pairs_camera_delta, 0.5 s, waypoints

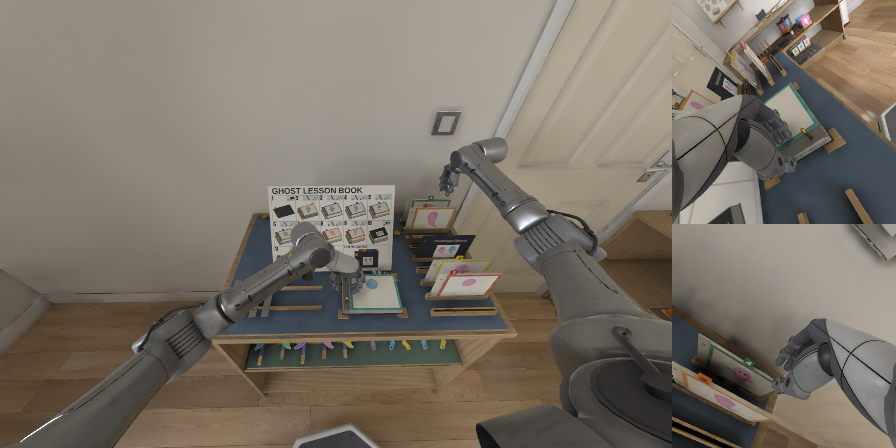R 433 -133 882, 0 75 67, -2 -67 75, 19, tips 16 33 134, 24 68 136, 7 68 135, -11 69 131. L 33 202 708, 0 75 67, -100 1 -1, 29, tips 15 -28 134, 26 -73 135, 7 -74 135, -11 -44 68. Base. Head -12 41. Camera 1465, 0 -75 -67

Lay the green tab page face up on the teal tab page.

R: position x=+0 y=+0 z=+0 grip=+1 thumb thumb_x=+0 thumb_y=+0 thumb_z=+0 index index_x=+0 index_y=+0 index_z=+0 | L: position x=+1 y=-11 z=-10 grip=-1 thumb thumb_x=+0 thumb_y=+0 thumb_z=+0 index index_x=+0 index_y=+1 index_z=+0 middle middle_x=+0 middle_y=+0 middle_z=+0 ring ring_x=+0 ring_y=+1 ring_z=+2 | base forward=+0 left=+0 turn_left=+0.0
